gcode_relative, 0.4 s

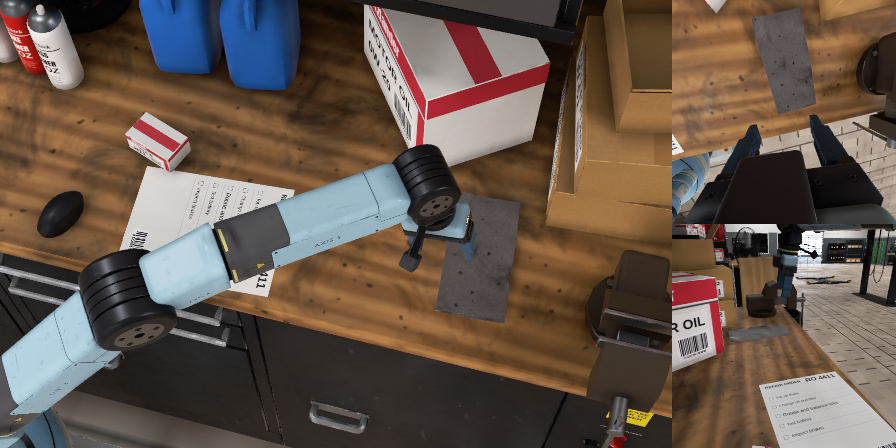R 859 465 181, 16 11 -98, 99 0 16, 71. Camera 952 -348 1756, -15 45 -88, 96 27 -3

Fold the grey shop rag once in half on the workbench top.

M2
